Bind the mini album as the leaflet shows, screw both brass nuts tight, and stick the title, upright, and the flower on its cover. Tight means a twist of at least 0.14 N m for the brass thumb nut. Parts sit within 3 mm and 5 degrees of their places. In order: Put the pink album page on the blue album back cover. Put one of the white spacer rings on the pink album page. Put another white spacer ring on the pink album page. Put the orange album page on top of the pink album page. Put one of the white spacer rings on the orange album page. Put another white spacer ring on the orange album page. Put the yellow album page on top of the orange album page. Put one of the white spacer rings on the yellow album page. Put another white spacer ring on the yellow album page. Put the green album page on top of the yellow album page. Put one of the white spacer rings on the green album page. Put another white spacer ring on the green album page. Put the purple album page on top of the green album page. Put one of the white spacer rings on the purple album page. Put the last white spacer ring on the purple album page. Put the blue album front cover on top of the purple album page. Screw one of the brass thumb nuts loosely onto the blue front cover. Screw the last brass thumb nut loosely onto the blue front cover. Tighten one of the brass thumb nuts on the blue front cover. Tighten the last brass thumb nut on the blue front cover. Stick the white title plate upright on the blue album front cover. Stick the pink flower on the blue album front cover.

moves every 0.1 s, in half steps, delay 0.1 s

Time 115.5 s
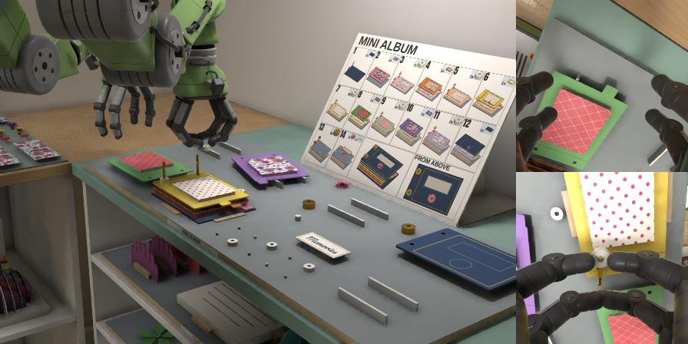C519 R474597566501600498411500454009t518487631i518512631m482506630r482494630e461541491 L432600611500600500546500589086t518551647i518449647m482449647r482551647e403556542

R482498538
hold
hold
hold
R500500496502500500500
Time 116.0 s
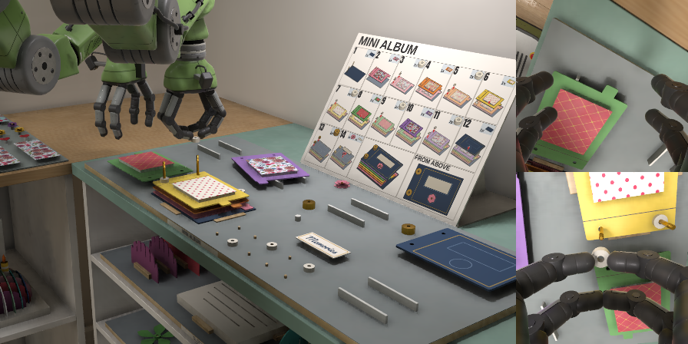C519 R469597576500600499411500454009t518487631i518512631m482506630r482494630e460536499 L432600611500600500546500589086t518551647i518449647m482449647r482551647e403556542

hold
R500504496
R504514490
R504522488
R504522490
